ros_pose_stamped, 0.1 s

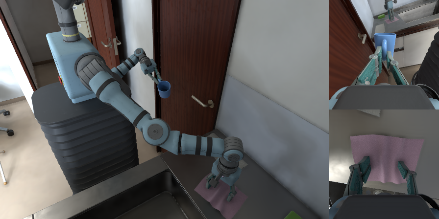R 311 -632 17, 0 1 -100, 23 -97 -1, 72. L 410 5 132, 2 -94 -34, -96 7 -26, 10. Camera -91 -896 745, 40 67 -62, 86 -51 0
right_pose: {position: {x: 0.3112, y: -0.6316, z: 0.0168}, orientation: {x: -0.993, y: -0.117, z: -0.001, w: 0.003}}
right_gripper: {position: 0.0722}
left_pose: {position: {x: 0.4104, y: 0.0050, z: 0.1318}, orientation: {x: 0.501, y: -0.649, z: 0.462, w: 0.339}}
left_gripper: {position: 0.0097}

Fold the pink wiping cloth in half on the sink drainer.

right_pose: {position: {x: 0.3108, y: -0.6318, z: 0.0150}, orientation: {x: -0.993, y: -0.117, z: -0.001, w: 0.003}}
left_pose: {position: {x: 0.4104, y: 0.0049, z: 0.1319}, orientation: {x: 0.501, y: -0.649, z: 0.462, w: 0.339}}
left_gripper: {position: 0.0000}
